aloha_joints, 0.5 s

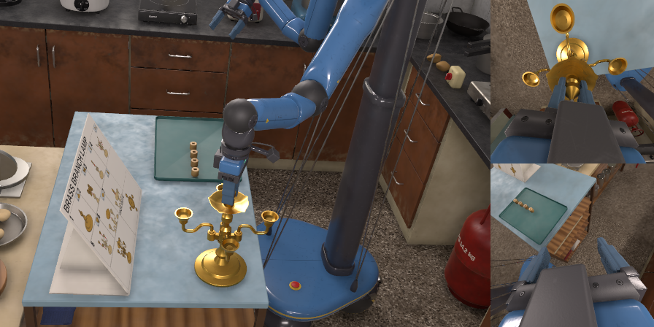R joints 50 0 117 52 -109 -71, 417 -362 264, 55 50 -67, 67 -74 0, 94. L joints 47 37 72 0 -109 -68, 463 627 247, 0 0 -100, -35 -94 0, 27. Torso joints 842. Base. Camera 640 1757 1126, -15 -81 -56, -99 10 12
[0.820, 0.654, 1.253, 0.000, -1.908, -1.180, 0.29, 0.881, -0.006, 2.043, 0.908, -1.905, -1.241, 1.00, 0.842, 0.000, 0.000, 0.000]

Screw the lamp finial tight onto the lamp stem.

[0.819, 0.650, 1.263, -0.002, -1.912, -2.280, 0.20, 0.882, -0.006, 2.042, 0.909, -1.906, -1.242, 1.00, 0.842, 0.000, 0.000, 0.000]
